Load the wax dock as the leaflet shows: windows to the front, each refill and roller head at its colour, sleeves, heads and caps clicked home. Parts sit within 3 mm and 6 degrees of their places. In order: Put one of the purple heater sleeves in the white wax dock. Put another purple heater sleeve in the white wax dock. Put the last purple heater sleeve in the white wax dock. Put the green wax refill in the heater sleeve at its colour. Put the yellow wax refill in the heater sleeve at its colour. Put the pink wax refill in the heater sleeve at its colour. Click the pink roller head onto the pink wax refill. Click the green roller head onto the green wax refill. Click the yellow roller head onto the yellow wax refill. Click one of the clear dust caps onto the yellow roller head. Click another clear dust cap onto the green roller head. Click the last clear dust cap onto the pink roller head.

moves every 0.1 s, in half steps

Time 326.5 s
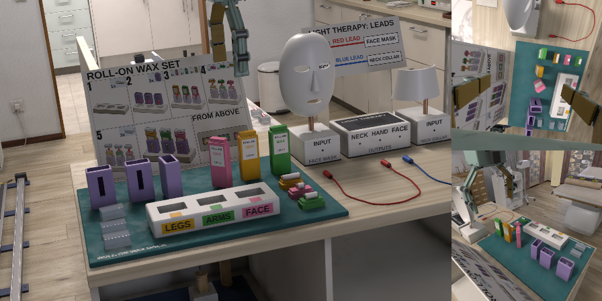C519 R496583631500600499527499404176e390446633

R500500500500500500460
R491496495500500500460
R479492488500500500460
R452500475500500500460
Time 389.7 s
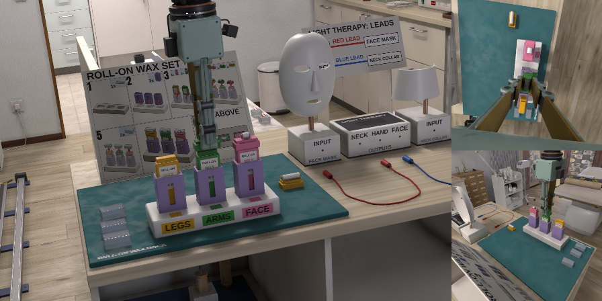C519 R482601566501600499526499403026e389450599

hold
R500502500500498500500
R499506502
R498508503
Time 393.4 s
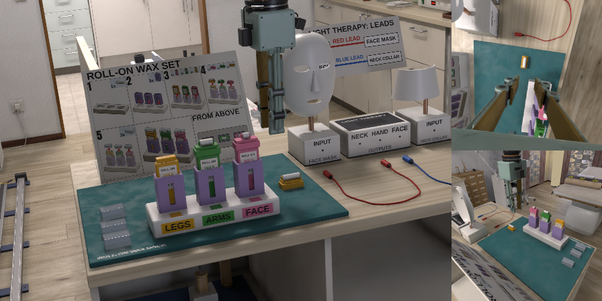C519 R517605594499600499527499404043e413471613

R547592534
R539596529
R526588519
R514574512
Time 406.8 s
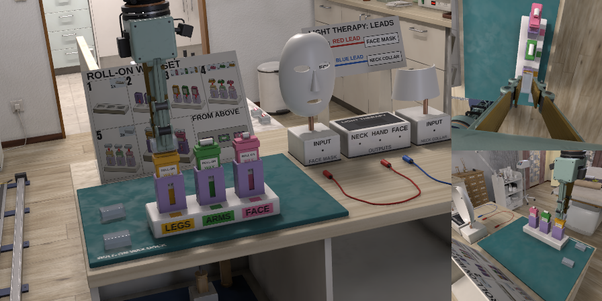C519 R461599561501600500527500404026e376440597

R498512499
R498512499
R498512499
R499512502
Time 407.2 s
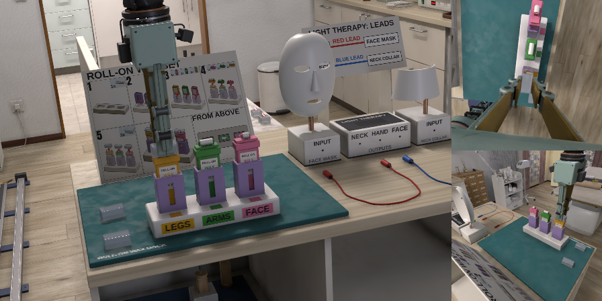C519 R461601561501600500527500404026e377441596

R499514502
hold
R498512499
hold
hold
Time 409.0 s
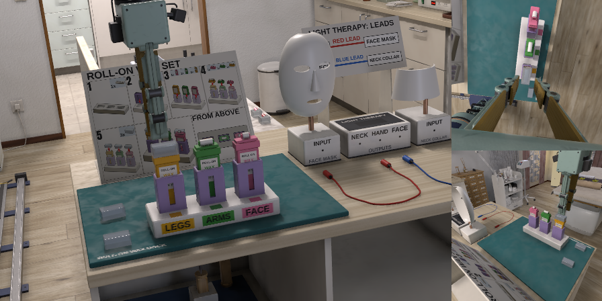C519 R458590559502600499527499404043e370436598

R447502463501500503500
R437546457
R433574457
R436590459
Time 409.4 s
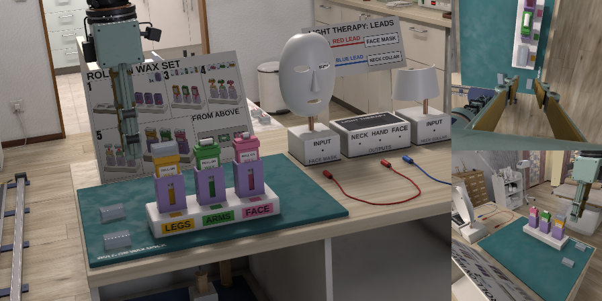C519 R445600550501600500527500404043e367436592

R444598461
R453602469
R465606477
R478598485
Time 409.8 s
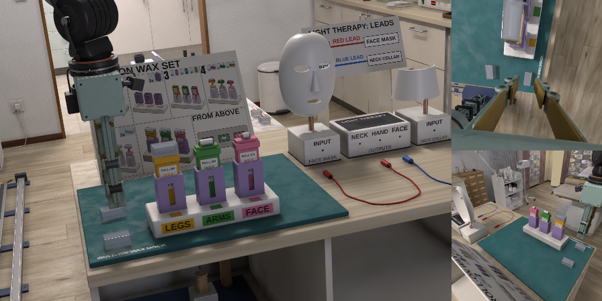C519 R436622544500600501527501404043e372443582

R487584490
R491560495
R497536498
R498516499
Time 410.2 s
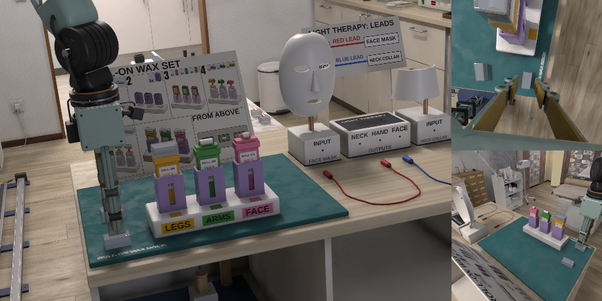C519 R434633543500600500527500404043e379450577

R499504502497500501500
hold
hold
R498514499
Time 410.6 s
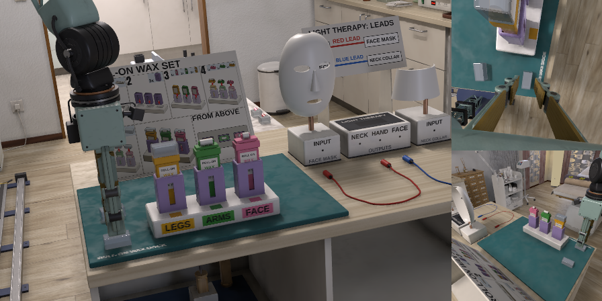C519 R434633543500600499527499404043e379450578

R501526498
R501532498
R500526500
R499518502
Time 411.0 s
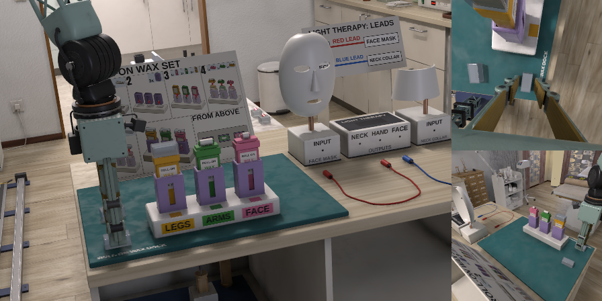C519 R434639543500600499527499404043e382454576

R500512500
R500506500
hold
hold
R500500500500500500473
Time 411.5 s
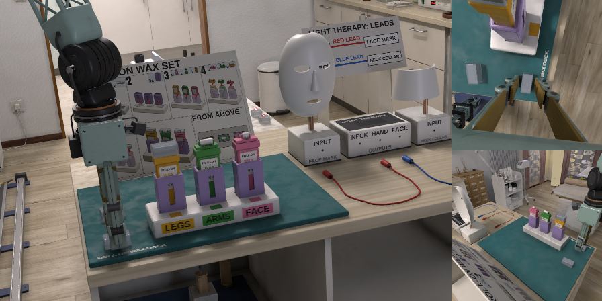C519 R434640543500600499527499404043e383455575

hold
R500502500
hold
hold
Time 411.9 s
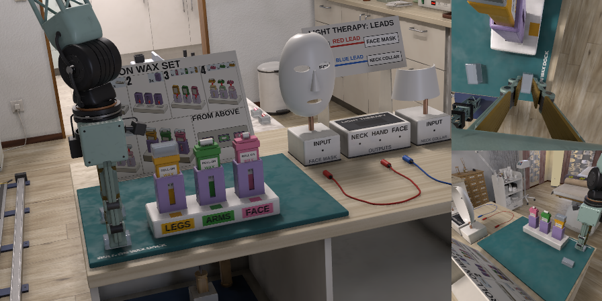C519 R434640543500600499527499404026e383455575

hold
hold
hold
R500486500
R500466500
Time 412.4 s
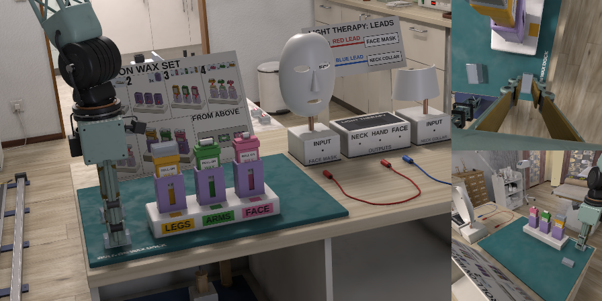C519 R434639543500600499527499404026e383454575

R499432502
R502408504
R506392506
R515392506
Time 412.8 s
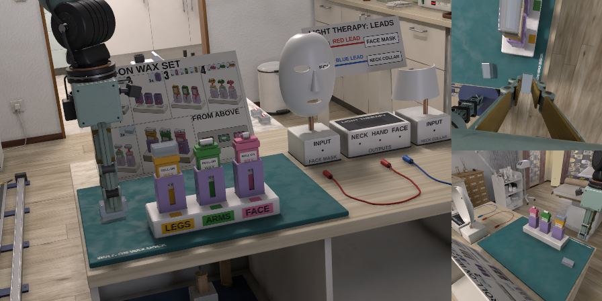C519 R435619544501600498527498404026e373444582

R523394508
R532396513
R544404523
R558414531
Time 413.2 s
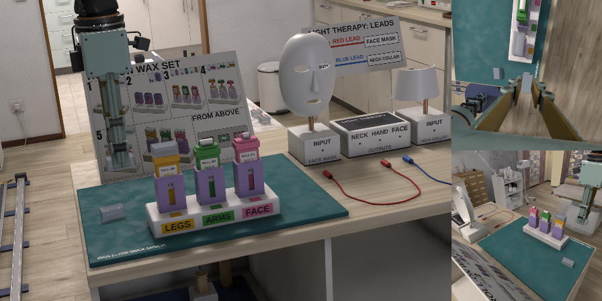C519 R442598547500600499527499404026e365436590

R574428535
R582440538
R593458544
R596474550
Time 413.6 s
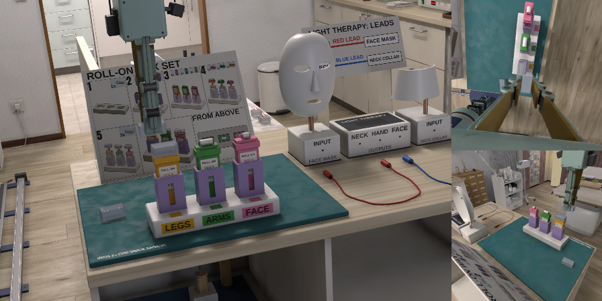C519 R457587555499600499527499404026e370436596

R600496550
R597512548
R586530540
R565540532
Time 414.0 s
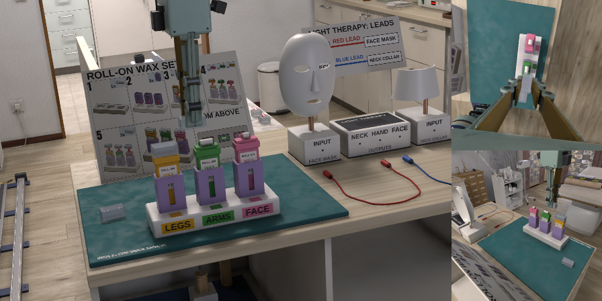C519 R478590565498600499527499404026e382444600

R540538518
R520530509
hold
R502506501
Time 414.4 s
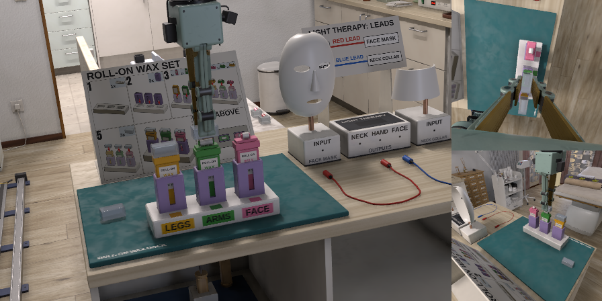C519 R482595567499600499527499404026e387448600

hold
hold
hold
hold
R502504501
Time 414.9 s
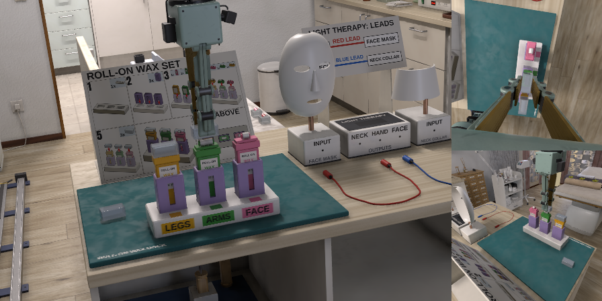C519 R481595567500600499527499404026e387448600

R504506500
R504510500
R502510501501498498500
R500510500
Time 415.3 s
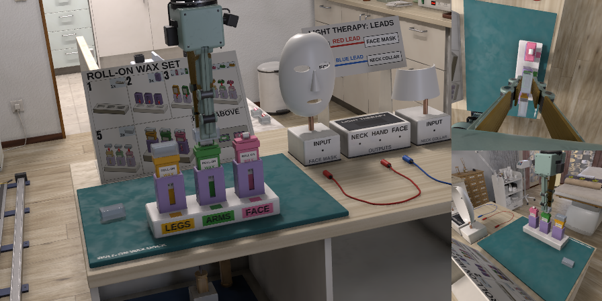C519 R482596567500600499527499404026e388449600

R500510500
R500512500
R500512500
R498512499
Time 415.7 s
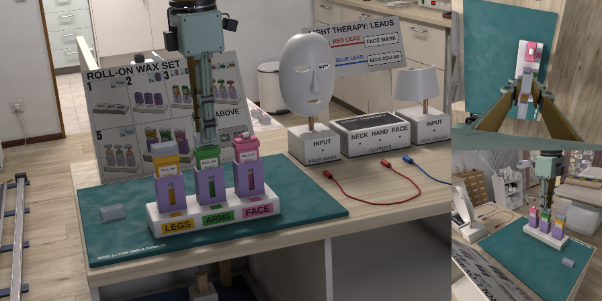C519 R482599567500600500528500404026e389450599

R498512499
R500512500
R500516500
R499522502
